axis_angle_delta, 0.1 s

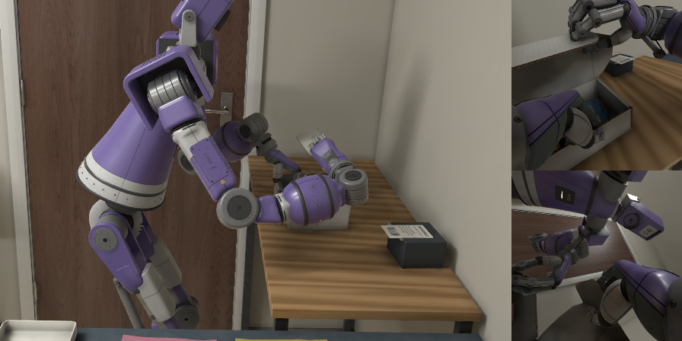R 448 -26 208, 17 95 -27, -68 31 67, 32, tips 15 27 123, 21 77 125, 4 72 124, -12 71 121. L 354 6 68, 0 -34 -94, -100 0 0, 0, tips 16 -40 124, 20 -53 125, 5 -51 125, -12 -49 121. Base. Camera 222 -1705 748, 2 94 -33, 100 0 6

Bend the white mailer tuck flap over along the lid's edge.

right position: 0.3 0.1 -0.9; rotation: -0.87 0.16 -0.46 0.4; gripper: 4.1; thumb: 0.0 -0.9 0.1; index: 0.0 -0.3 0.0; middle: 0.0 0.3 0.1; ring: 0.0 0.5 0.0
left position: 0.0 0.0 0.0; thumb: 0.0 -2.0 -0.9; index: 0.0 1.0 -0.4; middle: 0.0 0.8 -0.4; ring: 0.0 0.2 -0.1
base: 0.0 0.0 0.0
